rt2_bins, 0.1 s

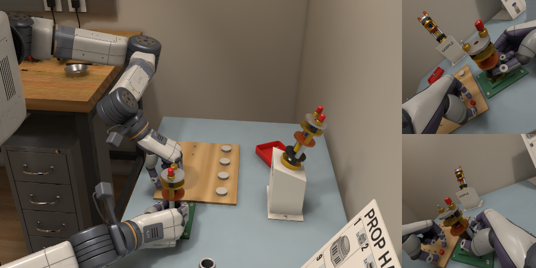R 537 -107 864, 5 93 -36, 99 -1 12, 7, tips 22 32 124, 17 64 125, 7 44 73, -10 40 64, -22 40 58. L 504 -4 849, 2 0 -100, -100 0 -2, 11, tips 15 -29 124, 15 -65 125, 6 -44 74, -10 -41 66, -22 -40 59. Base. Camera 677 -840 1475, -9 86 -50, 99 11 1

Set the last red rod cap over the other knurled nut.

0 128 128 128 128 128 128 231 128 128 128 128 128 128 128 128 128 128 128 128 128 128 128 128 128 128 128 128 128 227 128 128 128 128 128 128 128 128 128 128 128 128 128 128 128 128 128 128
